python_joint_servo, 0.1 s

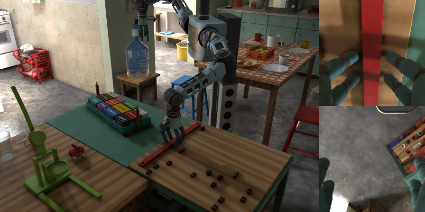R joints -14 129 30 118 -52 82 130, 385 -260 305, 0 0 -100, 0 100 0, 112, tips 19 -66 131, 19 66 131, -19 66 131, -19 -66 131. L joints 27 85 -46 72 -88 70 -65, 379 610 26, 0 0 -100, 64 -77 0, 36, tips 19 26 131, 19 -26 131, -19 -26 131, -19 26 131. Torso joints 731. Base. Camera 634 1721 779, -15 -88 -45, -98 18 -2
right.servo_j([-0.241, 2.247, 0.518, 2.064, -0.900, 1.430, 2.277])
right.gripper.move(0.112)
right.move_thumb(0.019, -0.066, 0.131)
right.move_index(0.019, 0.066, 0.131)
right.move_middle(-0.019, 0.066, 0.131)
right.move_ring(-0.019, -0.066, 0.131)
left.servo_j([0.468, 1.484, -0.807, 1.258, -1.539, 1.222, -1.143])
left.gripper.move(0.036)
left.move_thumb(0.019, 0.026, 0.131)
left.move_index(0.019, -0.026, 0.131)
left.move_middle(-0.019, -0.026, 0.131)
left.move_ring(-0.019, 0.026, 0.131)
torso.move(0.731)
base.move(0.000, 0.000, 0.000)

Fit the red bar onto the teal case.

left.servo_j([0.468, 1.485, -0.807, 1.259, -1.539, 1.222, -1.143])
left.gripper.move(0.012)
left.move_thumb(0.019, 0.014, 0.131)
left.move_index(0.019, -0.013, 0.131)
left.move_middle(-0.019, -0.015, 0.131)
left.move_ring(-0.019, 0.015, 0.131)
